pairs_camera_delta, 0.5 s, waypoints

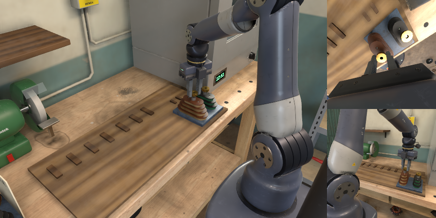R 114 -64 1010, 0 82 58, 88 -27 38, 28. Base. Camera 1536, 0 -82 -58

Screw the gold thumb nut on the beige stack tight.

position x=+1 y=+0 z=-1 rotation rx=+0.0 ry=+50.3 rz=+35.6 grip=-28 | base forward=+0 left=+0 turn_left=+0.0
